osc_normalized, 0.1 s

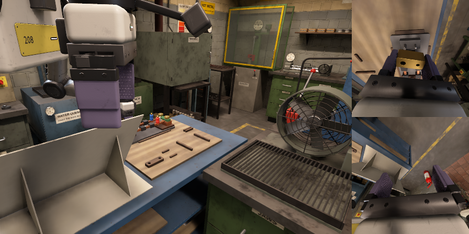R 347 -357 428, 0 0 -100, 0 -100 0, 94. L 228 336 111, 0 0 -100, -47 88 0, 56. Base. Camera 411 -615 510, 5 93 -37, 100 -5 3

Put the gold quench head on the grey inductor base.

[0.000, 0.000, 0.000, 0.000, 0.000, 0.000, -1.00, -0.001, 0.000, -0.005, -0.002, -0.001, 0.097, 0.02, 0.000, 0.000, 0.000]
